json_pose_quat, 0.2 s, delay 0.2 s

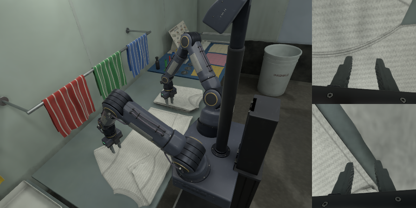R 427 -346 892, 0 0 -100, -44 -90 0, 34. L 534 164 889, 0 0 -100, -18 -98 0, 38. Base. Camera -115 640 1772, 44 -65 -61, -87 -48 -11
{"right": {"position": [0.427, -0.346, 0.892], "rotation": [0.000, -0.974, 0.228, -0.001], "gripper": 0.034}, "left": {"position": [0.534, 0.164, 0.889], "rotation": [0.001, -0.996, 0.091, 0.001], "gripper": 0.038}, "base": [0.000, 0.000, 0.000]}

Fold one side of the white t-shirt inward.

{"right": {"position": [0.447, -0.340, 0.889], "rotation": [0.000, -0.997, 0.079, -0.003]}, "left": {"position": [0.554, 0.166, 0.887], "rotation": [0.001, -0.981, 0.192, -0.002], "gripper": 0.034}}
